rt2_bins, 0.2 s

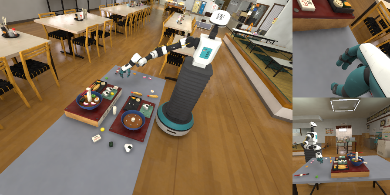R 424 -689 850, -1 0 -100, 63 -78 -1, 38, tips 15 21 124, 24 73 125, 7 73 125, -10 40 66, -21 39 59. Base. Camera 1526 -248 1602, -76 -12 -64, -30 94 17

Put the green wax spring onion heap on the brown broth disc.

0 126 128 129 128 127 128 154 128 128 128 128 128 128 128 128 128 128 128 128 128 128 128 109 117 132
